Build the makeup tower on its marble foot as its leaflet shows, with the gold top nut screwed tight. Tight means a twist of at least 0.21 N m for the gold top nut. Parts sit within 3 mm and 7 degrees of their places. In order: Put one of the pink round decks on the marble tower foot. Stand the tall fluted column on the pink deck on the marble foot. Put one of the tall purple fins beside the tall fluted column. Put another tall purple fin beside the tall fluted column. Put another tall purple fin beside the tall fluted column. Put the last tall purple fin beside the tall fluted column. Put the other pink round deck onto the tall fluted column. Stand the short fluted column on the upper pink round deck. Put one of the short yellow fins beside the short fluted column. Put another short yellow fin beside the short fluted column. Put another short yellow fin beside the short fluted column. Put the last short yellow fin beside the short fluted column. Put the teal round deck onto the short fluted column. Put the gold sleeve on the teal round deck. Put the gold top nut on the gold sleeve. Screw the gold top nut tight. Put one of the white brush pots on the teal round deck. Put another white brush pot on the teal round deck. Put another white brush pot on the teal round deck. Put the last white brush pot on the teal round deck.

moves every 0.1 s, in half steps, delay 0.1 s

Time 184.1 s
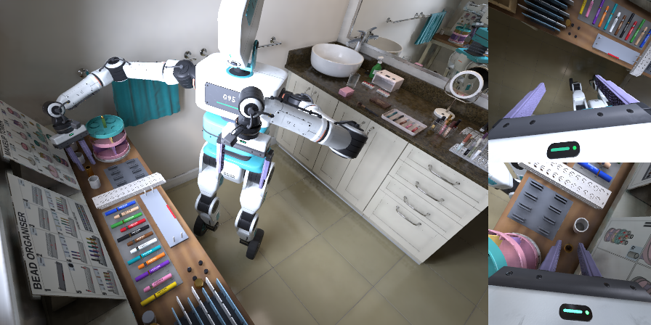C543 R354727467529594482447500415042e379645536 L514656400500600500408500538128e585614403

R501524498
R500514500
R500506500
R500502500
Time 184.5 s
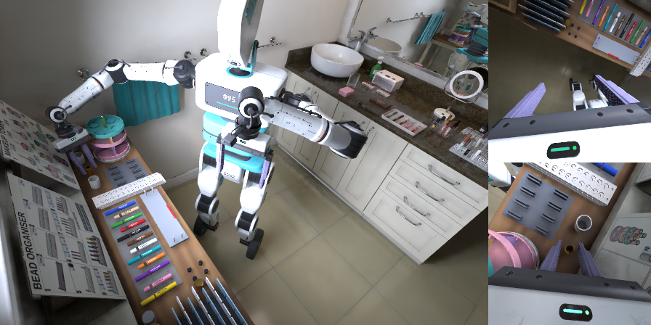C543 R354733467529594482447500415042e379646535 L514656400500600500408500538128e585614403

hold
hold
R500498500498500499460
R500500500498500499460
R500500500500500500460
